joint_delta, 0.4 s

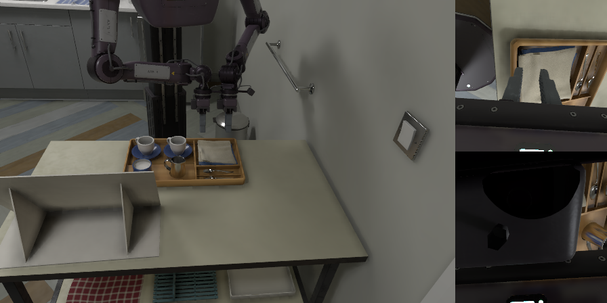R joints 21 16 -102 99 38 -90 -5, 236 27 83, 32 -13 -94, 87 -35 34, 25. L joints -26 38 -38 118 2 -57 -61, 273 121 84, 32 -13 -94, 87 -35 34, 24. Torso joints 941. Base. Camera 1216 -442 758, -70 42 -58, 47 88 7

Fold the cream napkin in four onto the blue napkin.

R392525674557456497384500 L490378625515293351535500 B500500500
